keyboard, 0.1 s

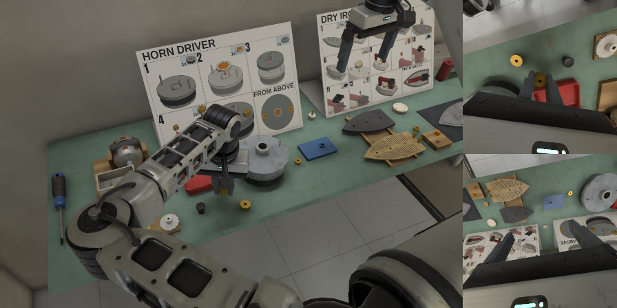R 297 406 659, 0 100 0, -90 0 -43, 110. L -21 625 457, 0 100 -1, -99 0 12, 22. Base. Camera 677, 0 74 67, 100 1 0

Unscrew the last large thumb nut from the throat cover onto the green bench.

L> f10 e1 x10
